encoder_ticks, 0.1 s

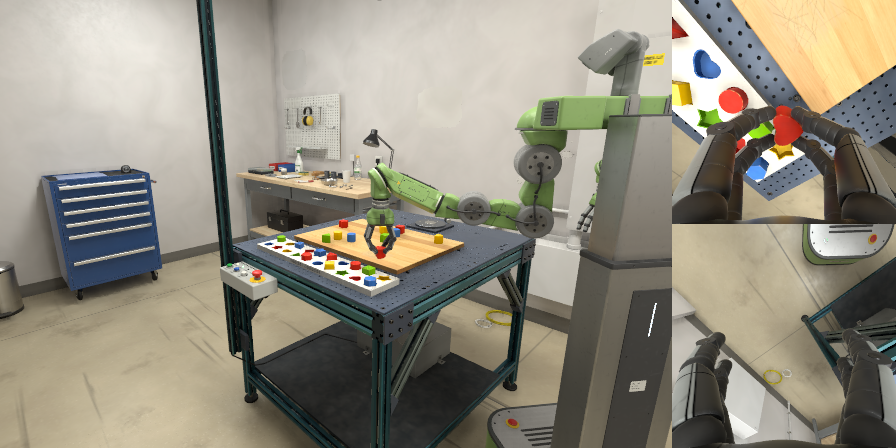R joints 24 -20 96 39 115 154 0, 451 -364 89, 0 0 -100, 0 100 0, 126, tips 18 -74 147, 18 74 147, -18 74 147, -18 -74 147. L joints 66 -2 88 27 63 -147 82, 280 614 100, 5 -1 -100, -5 -100 0, 16, tips 19 15 146, 18 -17 147, -18 -16 146, -18 16 146. Torso joints 641. Base. Camera -969 904 523, 96 -11 -25, -11 -99 -1
2325,1819,3145,2490,3354,3801,2053,126,18,-74,147,18,74,147,-18,74,147,-18,-74,147,2800,2021,3053,2359,2763,370,2980,16,19,15,146,18,-17,147,-18,-16,146,-18,16,146,641,0,0,2048

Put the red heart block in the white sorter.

2325,1819,3144,2490,3354,3800,2053,126,18,-74,147,18,74,147,-18,74,147,-18,-74,147,2868,2114,2987,2311,2704,441,3070,1,19,12,145,18,-12,145,-18,-12,145,-18,11,145,641,0,0,2048
